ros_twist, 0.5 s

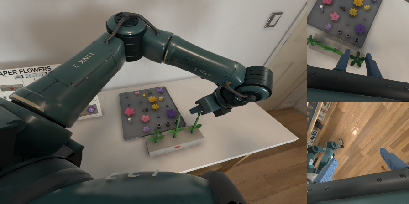R 229 -542 1148, 0 0 -100, 0 -100 0, 110. L 454 17 1023, 30 40 -86, 80 -60 0, 39. Base. Head 26 44. Camera 103 35 1357, 65 31 -70, 44 -90 0

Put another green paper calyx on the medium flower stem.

right_twist: {linear: {x: 0.000, y: 0.000, z: 0.000}, angular: {x: 0.00, y: 0.00, z: 0.00}}
right_gripper: {position: 0.110}
left_twist: {linear: {x: -0.002, y: -0.012, z: -0.014}, angular: {x: 0.00, y: 0.00, z: 0.00}}
left_gripper: {position: 0.035}
cmd_vel: {linear: {x: 0.000, y: 0.000}, angular: {z: 0.000}}
head: {pan: 0.00, tilt: 0.00}
